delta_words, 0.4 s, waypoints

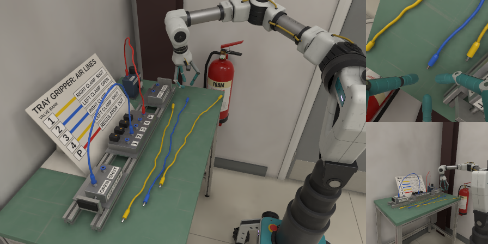R 24 638 1101, 13 94 30, -98 7 20, 31, tips 0 -22 200, 18 11 199, -19 11 200. Camera 740, 1 62 78, 100 -1 0

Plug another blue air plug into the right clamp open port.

R down 55 near 1 cw 1 open 1t500500500i500500500m499500500
